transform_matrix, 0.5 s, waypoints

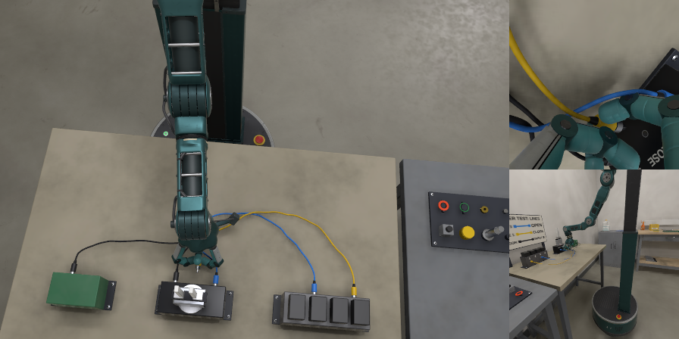R 531 47 841, 43 -1 -90, 90 -2 43, 21, tips 0 29 105, 12 7 133, -11 7 133. Base. Camera 731 146 2020, -36 2 -93, -6 100 4
matrix: 0.019 0.904 0.427 0.531 1.000 -0.018 -0.006 0.047 0.002 0.427 -0.904 0.841; gripper: 0.021; thumb: 0.000 0.029 0.105; index: 0.012 0.007 0.133; middle: -0.011 0.007 0.133
base: 0.000 0.000 0.000

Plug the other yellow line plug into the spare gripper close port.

matrix: 0.017 0.926 0.377 0.540 1.000 -0.014 -0.009 0.046 -0.003 0.378 -0.926 0.844; gripper: 0.006; index: 0.000 0.000 0.126; middle: 0.001 0.000 0.123
